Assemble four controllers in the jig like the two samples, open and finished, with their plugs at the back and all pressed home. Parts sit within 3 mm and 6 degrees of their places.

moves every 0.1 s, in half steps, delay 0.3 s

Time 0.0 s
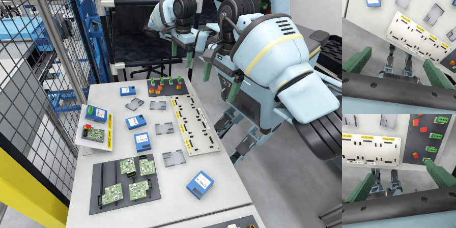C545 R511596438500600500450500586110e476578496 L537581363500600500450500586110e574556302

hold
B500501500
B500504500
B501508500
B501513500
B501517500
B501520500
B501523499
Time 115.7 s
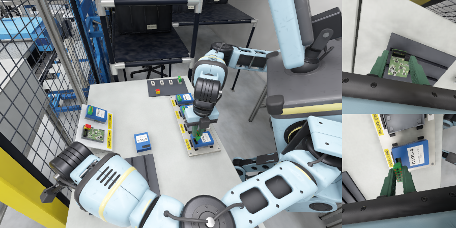C545 R527634358500600500598500522014e552585430 L445643300500600500464500593044e516591270

hold
hold
R500504502500500498500
R501510504
R500514502500500498500
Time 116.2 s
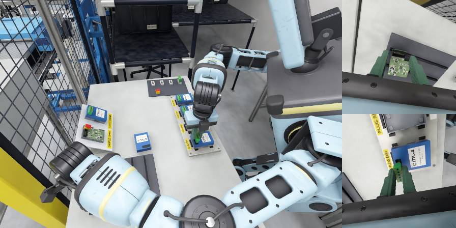C545 R527635358500600501597500522014e552586430 L445643300500600500464500593044e516591270

R500514500
R500514500
R500516500
R500516502
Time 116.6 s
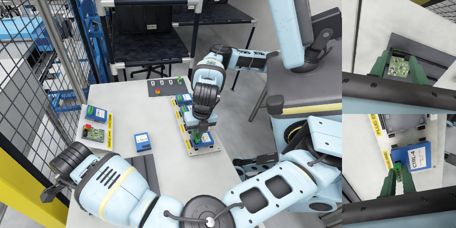C545 R527637358501600500597499522014e552587430 L445643300500600500464500593044e516591270

R500518502
R500522500
R500524500
hold
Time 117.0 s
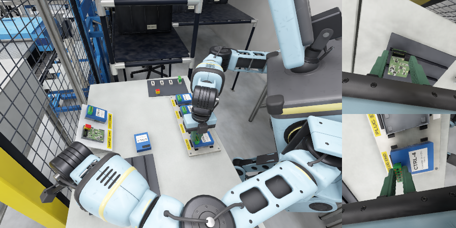C545 R527640358501600500597499522014e552589431 L445643300500600500464500593044e516591270

R500518500
hold
hold
R500508500 L500508500
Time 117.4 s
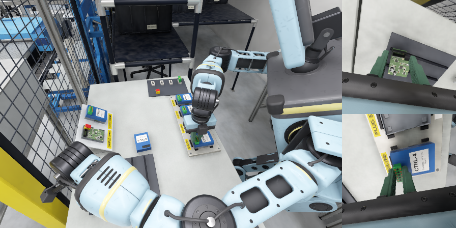C545 R527641358501600500597499522014e552589431 L445643300500600500464500593044e516591270

R500498500500500500515 L500514502502500500500
R500496500 L500516500
L502516500
L502512500
R500498500 L500508500500500500477
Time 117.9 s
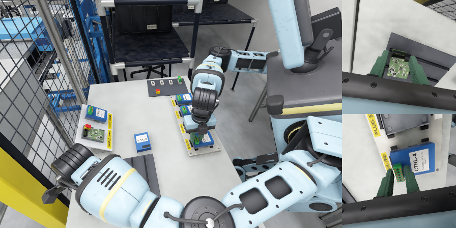C545 R527641358501600500597499522029e552589431 L445645300500600500464500593044e516592269

R498488502
R497476507
R489466528
R477462553500498498505
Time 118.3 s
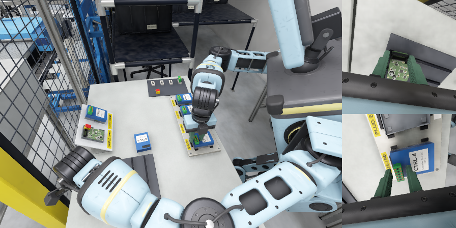C545 R527640358501600500597499522029e552588431 L446647300500600500464500593031e516593269

R460474583
R450490603500498500500 L500498502
R446500614500496500500 L503488504
R444500616 L508472509
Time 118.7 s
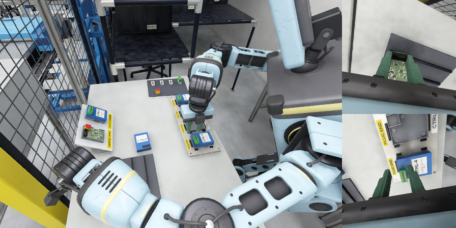C545 R522633369501600500597499523034e553585439 L446647300500600500464500593030e516593269

R444500616500496502500 L522446522
R446500616 L540428539500502500500
R446500616502496500500 L560438558500504500500e506474487
R444500616502496500500 L575462574500504498500e504482491
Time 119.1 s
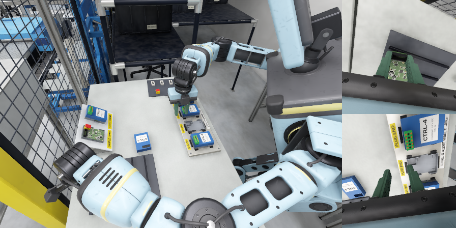C545 R509633394501600500597499526034e557586453 L448641303500600500464500593030e517591268

R442500614 L585484584500504498500e505494493
R442502614500498502500 L590496589500504498500
R444506614500496502500 L592500593502506498500
R445512610500496502500 L592500593502506498500
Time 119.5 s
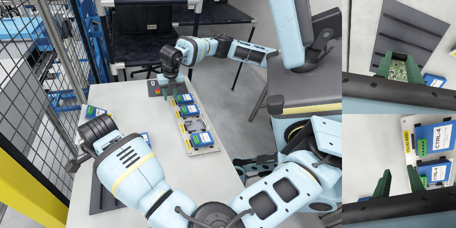C545 R496632419501600500596499528034e560585460 L463631318499600500467500594030e518587265

R455530590 L592502593500504498500e485498529
R467546565 L592502593500504498500e481494540
R482542536 L592500593502504500500e479496551
R492528512 L592500593502506500500e477496563
